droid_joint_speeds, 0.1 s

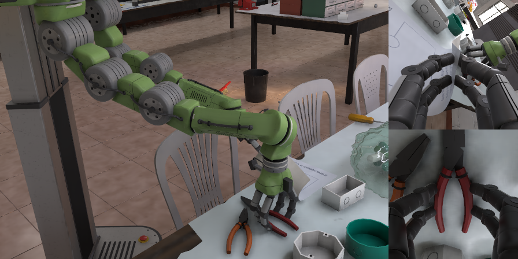R joints 24 49 12 30 143 112 81, 628 -444 784, 0 0 -100, 78 62 0, 40, tips 18 -27 146, 18 29 146, -18 32 146, -18 -32 146. L joints -20 12 57 3 106 -51 53, 642 -194 850, 42 -89 -20, -46 -40 79, 0, tips 18 7 149, 18 -5 146, -18 -8 148, -18 6 149. Torso joints 636. Camera 500 -1330 1447, -6 91 -42, 100 4 -6

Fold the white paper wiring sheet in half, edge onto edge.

[0.00, 0.00, 0.00, 0.00, 0.00, 0.00, 0.00, 0.80, 0.000, 0.000, 0.000, 0.000, 0.000, 0.000, 0.000, 0.000, 0.000, 0.000, 0.000, 0.000, 0.09, 0.23, -0.27, -0.03, 0.00, 0.00, 0.64, 1.00, 0.000, 0.000, 0.000, 0.000, 0.000, 0.000, 0.000, 0.000, 0.000, 0.000, 0.000, 0.000, 0.000]
